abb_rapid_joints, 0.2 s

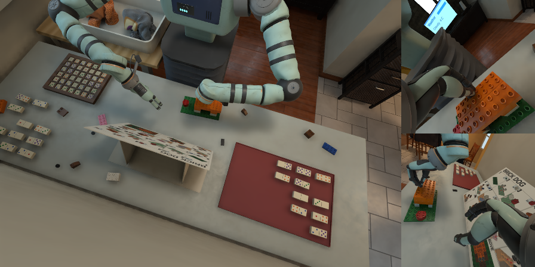R joints 59 57 -61 115 98 -57 25, 403 -68 898, -27 16 -95, 52 85 -1, 46, tips 12 10 104, 18 68 105, 4 69 105. L joints 53 48 -70 117 130 -108 -63, 257 136 817, 0 -1 -100, 99 10 0, 0, tips 12 -38 105, 17 -44 105, 3 -36 103. Torso joints 249. Base. Camera 777 199 1597, -39 -6 -92, -30 95 6
T_ROB_R: MoveAbsJ [58.7,56.7,-61.4,114.6,98.4,-56.9,25.4], vmax, fine, tool0;
T_ROB_R: g_MoveTo 45.7;
T_ROB_R: Set_thumb [12.4,10.2,104.5];
T_ROB_R: Set_index [17.9,68.3,105.0];
T_ROB_R: Set_middle [3.6,68.7,104.9];
T_ROB_L: MoveAbsJ [53.4,47.6,-69.8,117.0,130.4,-108.4,-63.2], vmax, fine, tool0;
T_ROB_L: g_MoveTo 0.0;
T_ROB_L: Set_thumb [12.1,-37.8,105.0];
T_ROB_L: Set_index [17.2,-43.7,105.1];
T_ROB_L: Set_middle [3.4,-36.1,103.0];
Set_torso [248.9];
Set_base [0.0,0.0,0.0];

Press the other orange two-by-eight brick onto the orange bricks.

T_ROB_R: MoveAbsJ [58.9,56.6,-61.4,114.3,98.7,-57.1,25.3], vmax, fine, tool0;
T_ROB_R: g_MoveTo 46.1;
T_ROB_R: Set_thumb [12.5,10.2,104.5];
T_ROB_R: Set_index [17.9,68.4,105.1];
T_ROB_R: Set_middle [3.6,68.9,104.9];
T_ROB_L: MoveAbsJ [52.4,46.9,-70.0,115.3,129.0,-108.5,-64.4], vmax, fine, tool0;
T_ROB_L: g_MoveTo 0.5;
T_ROB_L: Set_thumb [14.2,-52.9,99.4];
T_ROB_L: Set_index [16.7,-35.5,101.2];
T_ROB_L: Set_middle [3.6,-34.5,102.9];
Set_base [0.1,0.0,0.0];
